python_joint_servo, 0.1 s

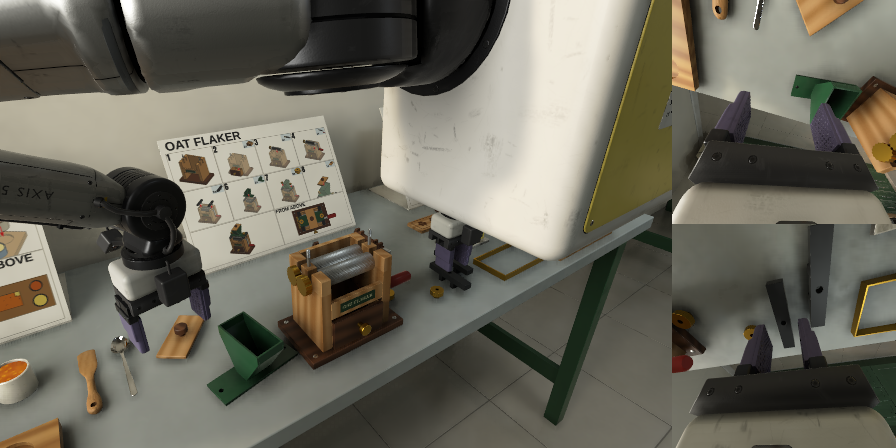R joints 69 47 -127 129 -139 64 -77, 265 -207 909, 0 0 -100, -5 -100 0, 35. L joints 82 72 -125 134 -124 63 -97, 290 325 987, 0 0 -100, 21 -98 0, 75. Torso joints 584. Base. Camera -189 381 1349, 74 -50 -45, -56 -83 -1
right.servo_j([1.205, 0.813, -2.210, 2.251, -2.421, 1.114, -1.350])
right.gripper.move(0.035)
left.servo_j([1.423, 1.263, -2.173, 2.339, -2.170, 1.098, -1.696])
left.gripper.move(0.075)
torso.move(0.584)
base.move(0.000, 0.000, 0.000)

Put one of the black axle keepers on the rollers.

right.servo_j([1.188, 0.800, -2.212, 2.223, -2.431, 1.099, -1.358])
right.gripper.move(0.032)
